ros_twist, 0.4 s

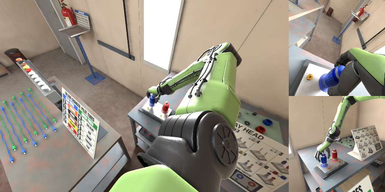R 367 -506 935, -1 -2 -100, 98 -20 -1, 56, tips 15 11 124, 24 82 126, 6 82 125, -10 40 66. Base. Head -52 50. Camera 97 -61 1587, 39 -51 -77, -79 -61 0

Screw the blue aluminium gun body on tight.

twist: {linear: {x: 0.000, y: 0.001, z: 0.004}, angular: {x: 0.07, y: -0.02, z: 0.59}}
gripper: {position: 0.056}
thumb: {thumb_x: 0.000, thumb_y: 0.000, thumb_z: 0.000}
index: {index_x: 0.000, index_y: 0.000, index_z: 0.000}
middle: {middle_x: 0.000, middle_y: 0.000, middle_z: 0.000}
ring: {ring_x: 0.000, ring_y: 0.000, ring_z: 0.000}
cmd_vel: {linear: {x: 0.000, y: 0.000}, angular: {z: 0.000}}
head: {pan: 0.00, tilt: 0.00}
